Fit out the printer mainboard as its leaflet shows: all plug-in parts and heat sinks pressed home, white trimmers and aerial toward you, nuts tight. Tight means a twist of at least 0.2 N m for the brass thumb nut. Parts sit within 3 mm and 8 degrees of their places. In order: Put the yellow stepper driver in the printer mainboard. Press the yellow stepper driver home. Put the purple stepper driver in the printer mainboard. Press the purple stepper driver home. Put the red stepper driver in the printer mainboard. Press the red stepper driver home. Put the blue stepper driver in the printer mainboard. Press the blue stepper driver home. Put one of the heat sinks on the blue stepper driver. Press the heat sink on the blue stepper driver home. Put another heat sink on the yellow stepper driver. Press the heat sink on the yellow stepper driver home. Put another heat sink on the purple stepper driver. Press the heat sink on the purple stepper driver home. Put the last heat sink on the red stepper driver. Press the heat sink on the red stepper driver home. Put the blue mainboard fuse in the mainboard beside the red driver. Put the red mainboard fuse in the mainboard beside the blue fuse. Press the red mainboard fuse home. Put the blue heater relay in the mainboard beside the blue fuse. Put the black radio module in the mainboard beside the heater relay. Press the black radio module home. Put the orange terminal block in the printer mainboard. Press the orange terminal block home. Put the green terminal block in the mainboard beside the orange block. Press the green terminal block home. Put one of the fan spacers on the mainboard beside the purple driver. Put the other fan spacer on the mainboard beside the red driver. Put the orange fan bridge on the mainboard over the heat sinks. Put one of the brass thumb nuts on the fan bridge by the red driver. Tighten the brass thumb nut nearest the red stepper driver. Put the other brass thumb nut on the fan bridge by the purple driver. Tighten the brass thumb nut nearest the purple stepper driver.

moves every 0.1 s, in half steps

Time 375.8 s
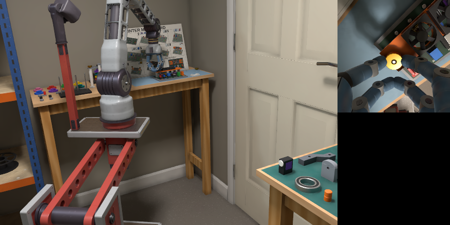C519 R476591724500600500595500467019t518483646i518518646m482505645r482495645e445482647

R497498502500538500500
R497498502500538500500
R495500503500540500500
R495500503500540500500
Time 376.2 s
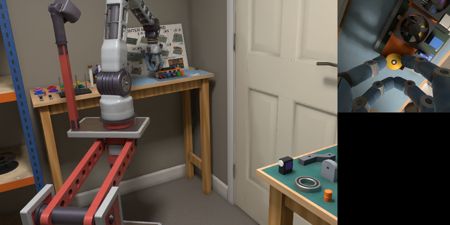C519 R475591725500600500582500442019t518483646i518518646m482505645r482495645e444482647

R495500503500538500500
R493500500500538500500
R493500500500536500500
R494500499500522500500
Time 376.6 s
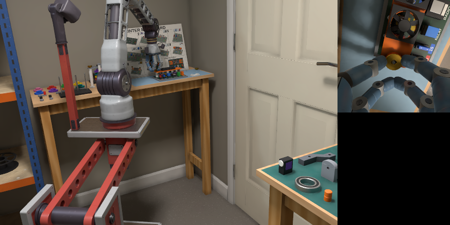C519 R474591725501600500564500423018t518484646i518518646m482505645r482495645e444482648

hold
hold
R498500501499514503500
R497500502499528503500
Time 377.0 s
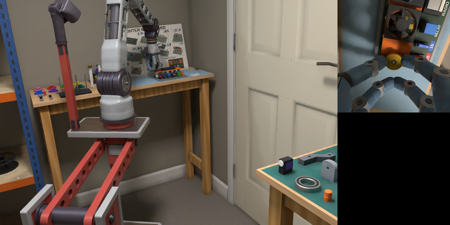C519 R474591725500600500558500418018t518483646i518518646m482505645r482495645e444482648

R497500502500532500500
R497500502500528500500
R498500501500518500500
R500500500500508500500
